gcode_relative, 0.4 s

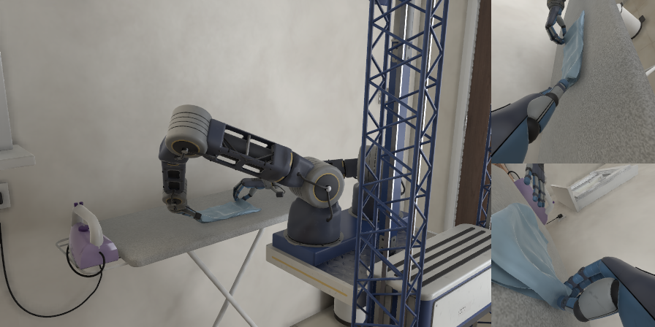R 773 -48 898, 38 44 -81, 37 73 57, 5, tips 13 32 104, 18 49 105, 4 50 105, -10 49 102. L 655 289 902, 28 10 -96, -62 78 -10, 25, tips 47 -87 62, 22 -120 82, 4 -129 85, -15 -121 82. Camera -619 1012 1498, 76 -60 -25, -62 -79 0

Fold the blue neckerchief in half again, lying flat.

T1 G91 G1 X2.5 Y-0.3 Z3.9 A-3.0 B1.9 C-0.1 S22.8
T1 M100 (thumb) 0.1 -3.5 0.2
T1 M100 (index) 0.0 2.6 -0.1
T1 M100 (middle) 0.0 1.6 0.0
T1 M100 (ring) 0.0 2.2 0.0
T2 G91 G1 X0.0 Y0.0 Z0.0 A0.0 B0.0 C0.0 S24.5
